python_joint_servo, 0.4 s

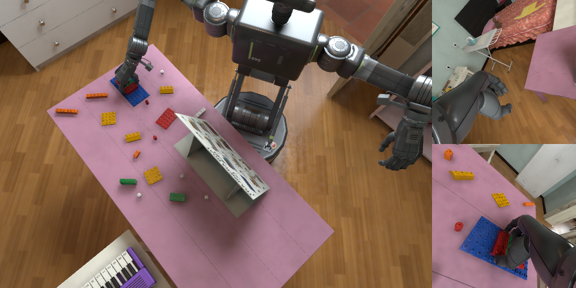R joints 85 119 -116 117 38 -28 62, 250 -571 28, 1 0 -100, 87 -49 1, 38, tips 13 10 124, 15 82 125, 6 45 63, -10 43 56, -22 41 51. L joints 94 80 -39 112 81 -108 39, 387 430 409, 0 -1 -100, -97 -25 0, 26, tips 15 -26 124, 21 -67 126, 4 -67 125, -12 -68 122, -28 -70 109. Torso joints 220. Base. Camera 835 32 1223, -35 -10 -93, -33 94 3
right.servo_j([1.491, 2.069, -2.023, 2.041, 0.657, -0.494, 1.074])
right.gripper.move(0.038)
right.move_thumb(0.013, 0.010, 0.124)
right.move_index(0.015, 0.082, 0.125)
right.move_middle(0.006, 0.045, 0.063)
right.move_ring(-0.010, 0.043, 0.056)
right.move_little(-0.022, 0.041, 0.051)
left.servo_j([1.644, 1.391, -0.685, 1.954, 1.415, -1.889, 0.677])
left.gripper.move(0.026)
left.move_thumb(0.015, -0.026, 0.124)
left.move_index(0.021, -0.067, 0.126)
left.move_middle(0.004, -0.067, 0.125)
left.move_ring(-0.012, -0.068, 0.122)
left.move_little(-0.028, -0.070, 0.109)
torso.move(0.220)
base.move(0.000, 0.000, 0.000)

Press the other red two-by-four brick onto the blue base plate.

right.servo_j([1.469, 2.030, -2.031, 2.006, 0.696, -0.493, 1.069])
right.gripper.move(0.023)
right.move_thumb(0.018, 0.045, 0.116)
right.move_index(0.018, 0.048, 0.117)
right.move_ring(-0.011, 0.042, 0.056)
right.move_little(-0.021, 0.041, 0.051)
left.servo_j([1.648, 1.381, -0.686, 1.952, 1.411, -1.897, 0.680])
left.move_ring(-0.012, -0.069, 0.122)
